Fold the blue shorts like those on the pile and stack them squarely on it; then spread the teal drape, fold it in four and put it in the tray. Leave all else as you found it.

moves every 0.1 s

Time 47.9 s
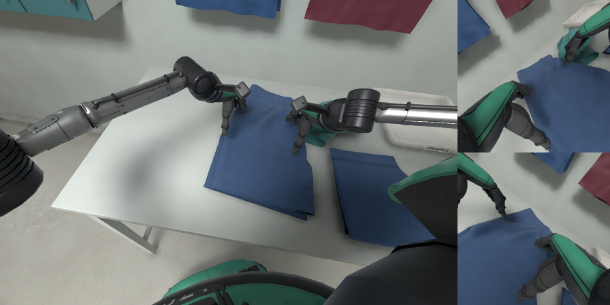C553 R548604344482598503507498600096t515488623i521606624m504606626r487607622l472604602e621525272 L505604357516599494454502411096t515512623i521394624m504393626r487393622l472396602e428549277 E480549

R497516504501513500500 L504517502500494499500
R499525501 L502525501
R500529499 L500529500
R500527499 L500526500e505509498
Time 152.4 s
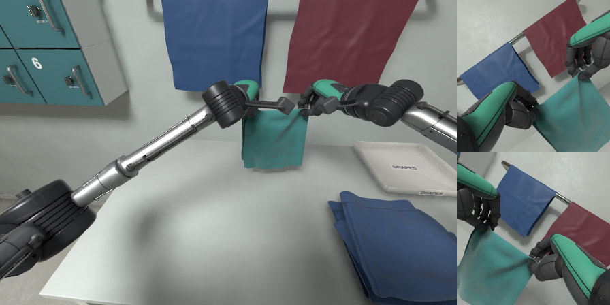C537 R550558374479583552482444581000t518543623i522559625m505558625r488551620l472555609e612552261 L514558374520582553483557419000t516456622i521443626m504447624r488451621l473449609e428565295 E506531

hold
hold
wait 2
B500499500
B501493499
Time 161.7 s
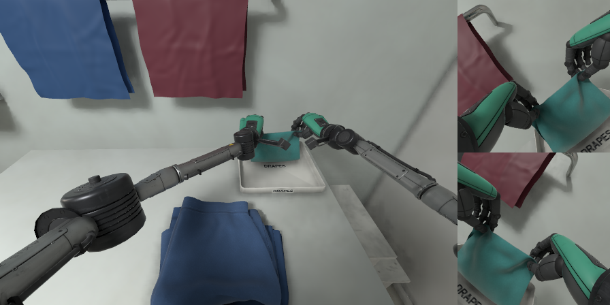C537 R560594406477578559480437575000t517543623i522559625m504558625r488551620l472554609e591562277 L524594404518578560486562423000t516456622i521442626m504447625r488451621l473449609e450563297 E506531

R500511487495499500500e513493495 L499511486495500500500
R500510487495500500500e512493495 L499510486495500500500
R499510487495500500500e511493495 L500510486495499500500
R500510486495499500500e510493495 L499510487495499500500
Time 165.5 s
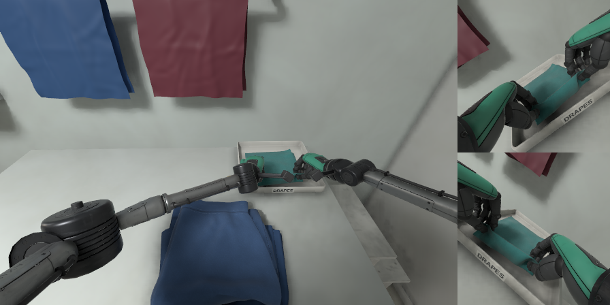C537 R560622378479593529477467591000t517543623i522558625m504557625r488551620l472554609e605559267 L525622376519593531487533407000t516456622i521443626m504447624r488451621l473449609e440573293 E506531

R500506504510500501500 L500506505510500501500
R500505505509500501500 L499505506509500501500
R500504505506500500500 L500505506506500500500
R501503504504500500500 L500503505504500500500
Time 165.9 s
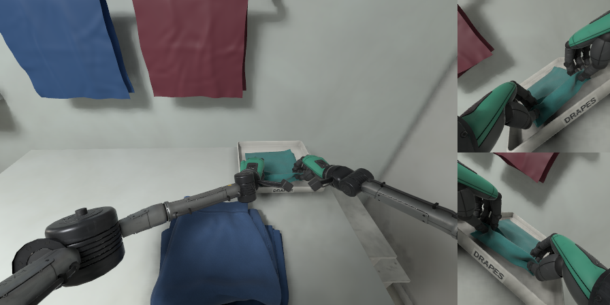C537 R560623380478590539478457587000t517543623i522558625m504557625r488551620l472554609e604564265 L525623378519590540487543411000t516456622i521442626m504447625r488451621l473449609e441576291 E506531

R501501503
R501501501501500500500
L500500500501500500500
hold
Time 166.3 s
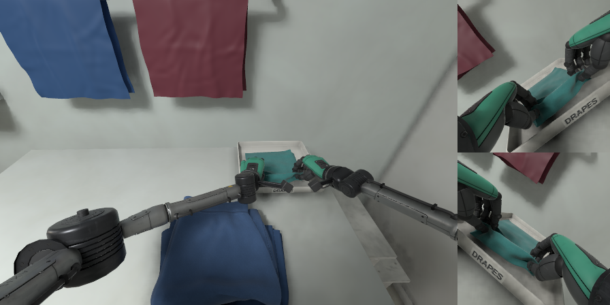C537 R560623381478589540478455587000t517543623i522558625m504557625r488551620l472554609e604565265 L525623379519589542487545412000t516456622i521442626m504447625r488451621l473449609e442576291 E506531

hold
L499501501
R500498501 L499499501
R500494502501500500500 L499495502
R500489504502500500500 L499489504501499500500e499493504
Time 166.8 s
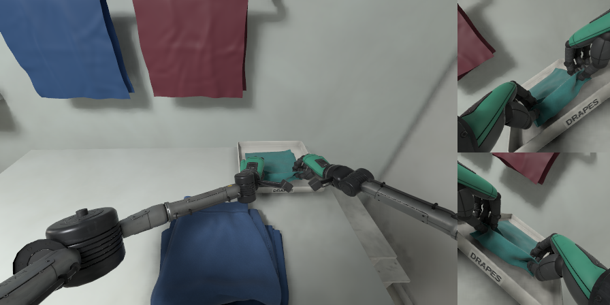C537 R560622381478589541478455586000t517543623i522558625m504557625r488551620l472554609e604564265 L525622379519589542487545412000t516456622i521442626m504447625r488451621l473449609e441576291 E506531

R500484505503500500500 L500484506502499500500
R500479507503500501500 L500480507503500501500
R500477507503500501500 L500478507503500501500
R500475509503500500500 L500476509504500500500
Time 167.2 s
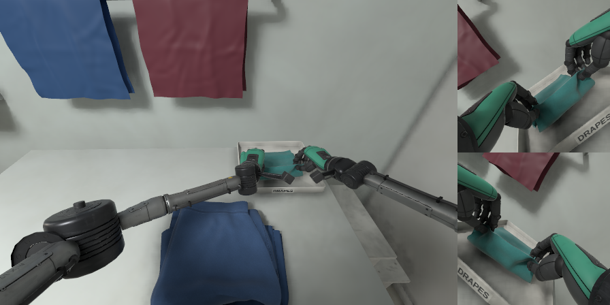C537 R560614384477587544478451585000t517543623i522558625m504557625r488551620l472554609e604563266 L524614382518587546487548413000t516456622i521442626m504447625r488451621l473449609e441573293 E506531

R501476510504500500500 L500476511504500500500
R500476512504500500500 L500476512504500500500
R500478513504501500500 L500476513504500500500
R500477514504501500500 L500478514504501500500
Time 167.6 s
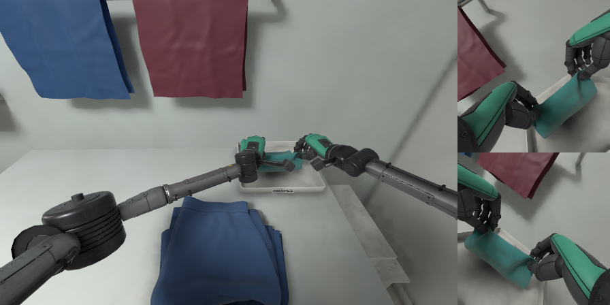C537 R560605389477584549479447582000t517543623i522558625m504557625r488551620l472554609e604560267 L525605387518585550487553416000t516456622i521442626m504447625r488451621l473449609e442570294 E506531

R501479514504501500500 L500479515504501500500e503488507
R501478515504500500500 L500479516504500500500
R501479515504500500500 L500479516504500500500
R501479516504501500500 L500480516504501500500
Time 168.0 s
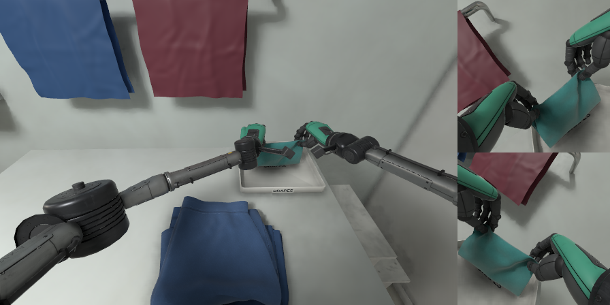C537 R560596395478582553479443579000t517543623i522559625m504557625r488551620l472554609e602556271 L525596394518582555486557419000t516456622i521442626m504447625r488451621l473449609e443566296 E506531

R500480516504501500500 L500480516504501500500
R500480516504501501500e493482512 L500480516504501500500
R500480516504500501500e492477514 L500480516503500500500
R500481516503500500500e489473515 L500480517503500500500
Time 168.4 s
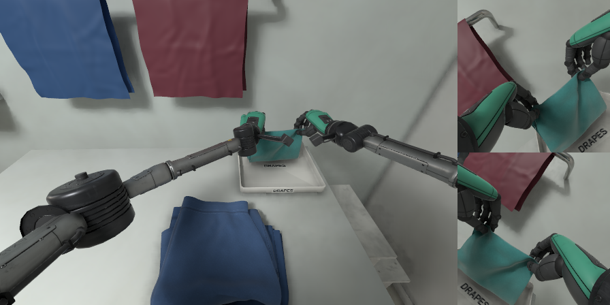C537 R560588401477579558480438576000t517543623i522559625m504557625r488551620l472554609e599550276 L525588400518579558485561422000t516456622i521442626m504447625r488451621l473449609e446562298 E506531

R500481517503501500500e486469516 L501480517504500500500
R501480518503501500500e482467517 L500480518504501500500
R502481518503501500500e479472516 L500482518503501500500
R501481518503500500500e477480514 L500481518503500500500
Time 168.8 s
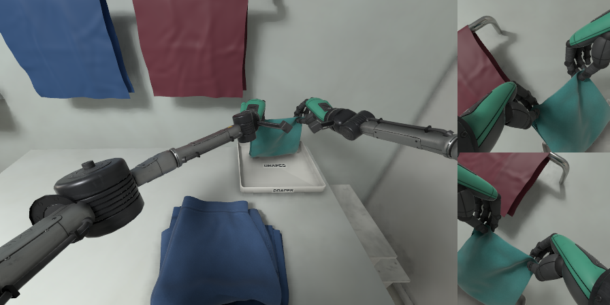C537 R560581408478576561481436574000t517543623i522559625m504557625r488551620l472554609e593538282 L525581407519577561484564425000t516456622i521442626m504447625r488451621l473449609e450557300 E506531

R501482518503501500500e476486513 L500482518504500500500i499519492
R501483517503501499500e476492512 L500483517
R500484517503501499500e476498511 L500485516503501500500
R500486514e479502509 L500486514
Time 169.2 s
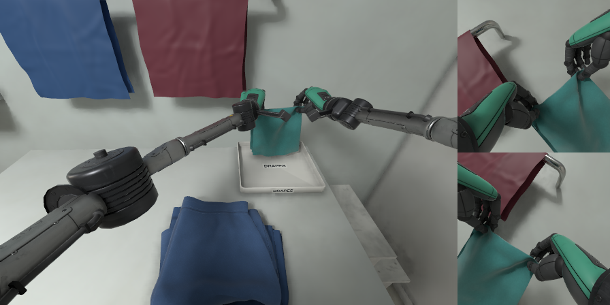C537 R560574416479574564481432571000t517543623i522559625m504558625r488551620l472554609e583534287 L525574415519574564484567428000t516456622i520442626m504447625r488451621l473449609e457552300 E506531

R500490511502500500500 L500491511502500500500
R501493507 L501493507
hold
L500498500501500500500
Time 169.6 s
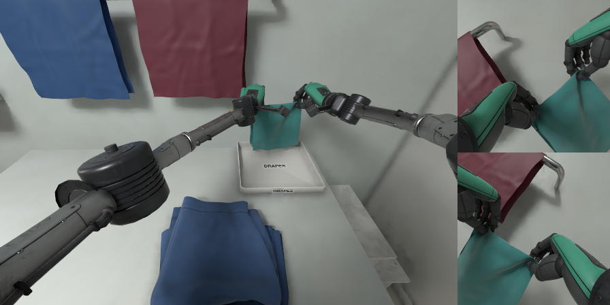C537 R560572418478573565481431570000t517543623i522559625m504557625r488551620l472554609e577535289 L525572418519573565484568428000t516456622i520442626m504447625r488451621l473449609e462549300 E506531

R500500500500501500500
L499499500
hold
hold
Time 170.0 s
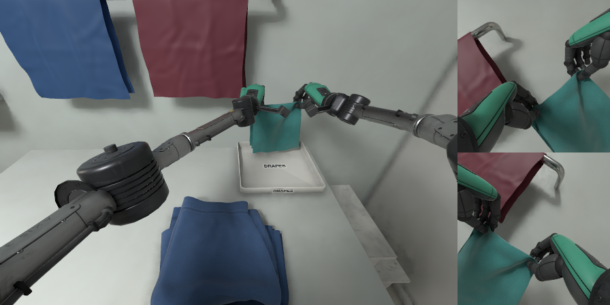C537 R560572418479573565481431570000t517543623i522559625m504557625r488551620l472554609e578535289 L525572418519573566484568429000t516456622i520442626m504447625r488451621l473449609e462549300 E506531

hold
hold
R500499499
R501499499
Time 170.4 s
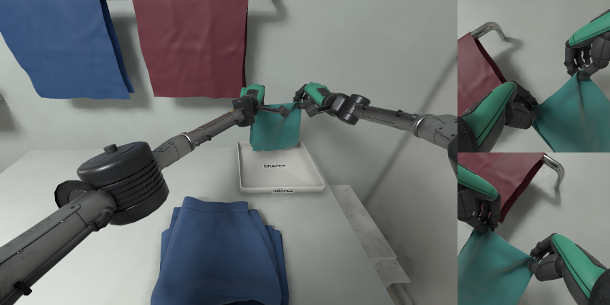C537 R560572418479573565481432570000t517543623i522559625m504557625r488551620l472554609e578535289 L525572418519573566484568429000t516456622i520442626m504447625r488451621l473449609e462549300 E506531

hold
hold
hold
hold
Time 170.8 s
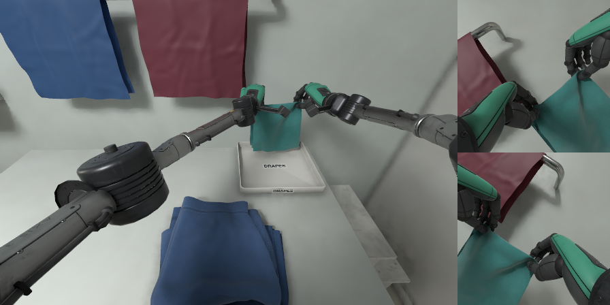C537 R561572418479573565481432570000t517543623i522559625m504557625r488551620l472554609e578535289 L525572418519573566484568429000t516456622i520442626m504447625r488451621l473449609e462549300 E506531

B502500500
B507501500
L500500500 B514501500
B518502500
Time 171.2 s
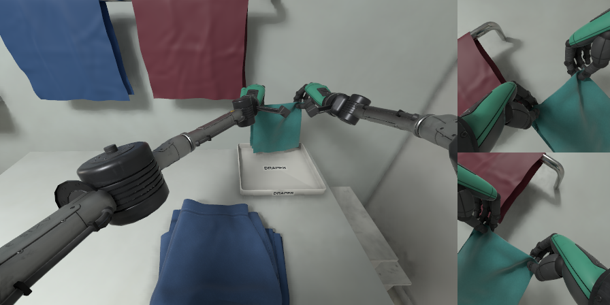C536 R561571418479573566481431570000t517543623i522559625m504557625r488551620l472554609e578535289 L525571418519573566484569429000t516456622i520442626m504447625r488451621l473449609e462550299 E506531

B517501500
hold
hold
hold
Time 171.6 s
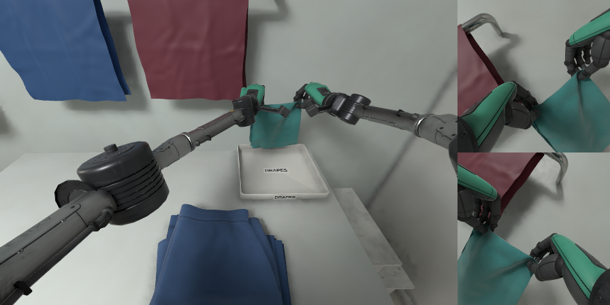C537 R561572418479573565481432571000t517543623i522559625m504557625r488551620l472554609e578535288 L525572417519573565484568429000t516456622i520442626m504447625r488451621l473449609e462549299 E506532

hold
hold
hold
hold
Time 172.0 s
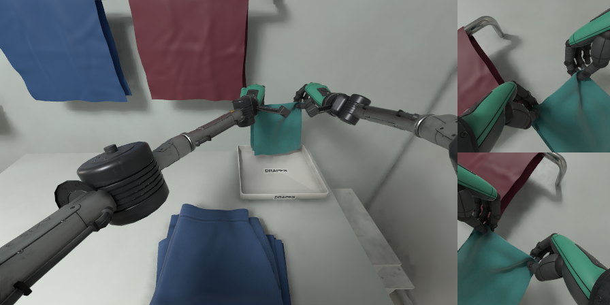C537 R561572418479573565481432571000t517543623i522559625m504557625r488551620l472554609e578535288 L525572417519573565484568429000t516456622i520442626m504447625r488451621l473449609e462549299 E506531

hold
hold
hold
hold
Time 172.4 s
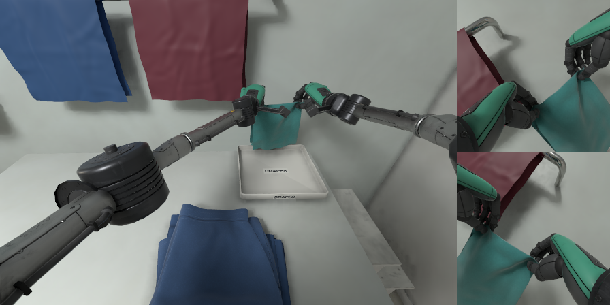C536 R561572418479573565481431570000t517543623i522559625m504558625r488551620l472554609e578535289 L525572418519573566484568429000t516456622i520442626m504447625r488451621l473449609e462550300 E506531

hold
hold
hold
hold
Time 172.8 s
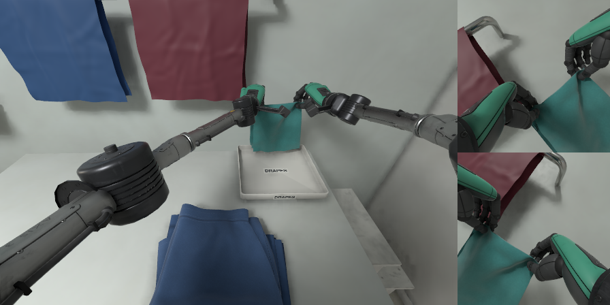C537 R561572418479573565481432570000t517543623i522559625m504557625r488551620l472554609e578535289 L525572418519573566484568429000t516456622i520442626m504447625r488451621l473449609e462550300 E506531

hold
hold
hold
hold
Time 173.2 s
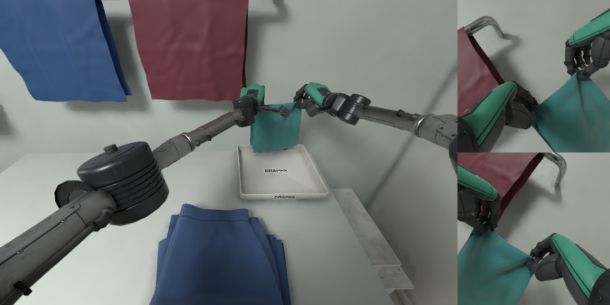C537 R561572418479573565481432570000t517543623i522559625m504557625r488551620l472554609e578535289 L525572418519573566484568429000t516456622i520442626m504447625r488451621l473449609e462550299 E506531

hold
hold
hold
hold
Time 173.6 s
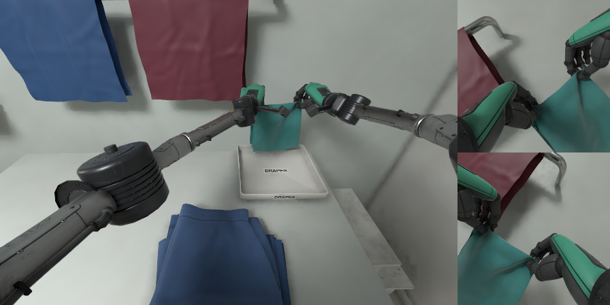C537 R561572418479573565481432570000t517543623i522559625m504558625r488551620l472554609e578535289 L525572418519573566484568429000t516456622i520442626m504447625r488451621l473449609e462550300 E506531

hold
hold
hold
hold
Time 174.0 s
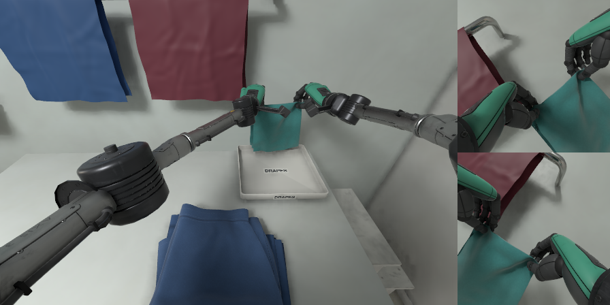C537 R561572418479573565481432570000t517543623i522559625m504557625r488551620l472554609e578535289 L525572418519573566484568429000t516456622i520442626m504447625r488451621l473449609e462550300 E506531

hold
hold
hold
hold
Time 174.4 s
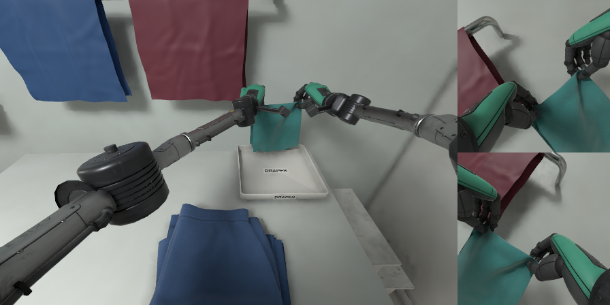C537 R561572418479573565481432570000t517543623i522559625m504558625r488551620l472554609e578535289 L525572418519573566484568429000t516456622i520442626m504447625r488451621l473449609e462550300 E506531

hold
hold
hold
hold
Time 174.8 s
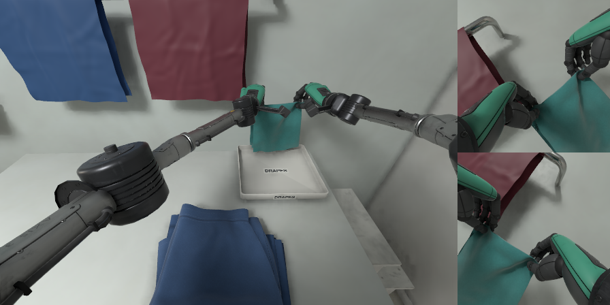C537 R561572418479573565481432570000t517543623i522559625m504557625r488551620l472554609e578535289 L525572418519573566484568429000t516456622i520442626m504447625r488451621l473449609e462550300 E506531

hold
hold
hold
hold
